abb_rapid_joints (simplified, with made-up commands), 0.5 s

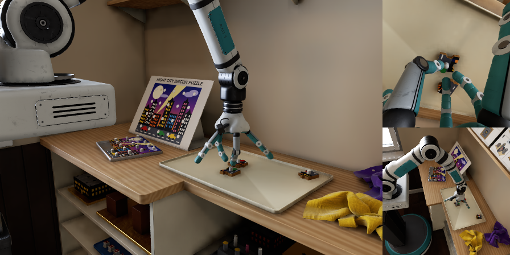R joints 1 47 103 0 30 -62, 583 -4 53, 0 0 -100, 48 88 0, 24, tips 0 -20 147, 112 -37 129, 12 16 146, -12 16 147, -113 -37 129. Torso joints 776. Base. Camera -81 -649 371, 60 77 -23, 79 -62 0
MoveAbsJ [0.5,46.9,102.9,0.1,30.1,-61.8], v10, fine, tool0;
g_MoveTo 24.4;
Set_thumb [0.0,-20.3,146.5];
Set_index [112.5,-36.7,129.3];
Set_middle [12.0,16.3,146.3];
Set_ring [-12.0,16.2,146.5];
Set_little [-112.8,-36.6,129.1];
Set_torso [775.8];
Set_base [0.0,0.0,0.0];

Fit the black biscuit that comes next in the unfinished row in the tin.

MoveAbsJ [0.4,49.6,101.9,0.0,28.5,-61.1], v50, fine, tool0;
g_MoveTo 15.5;
Set_thumb [0.0,-16.6,145.0];
Set_index [111.1,-36.3,130.7];
Set_middle [9.9,13.8,145.3];
Set_ring [-10.0,13.7,145.0];
Set_little [-110.3,-36.1,130.6];
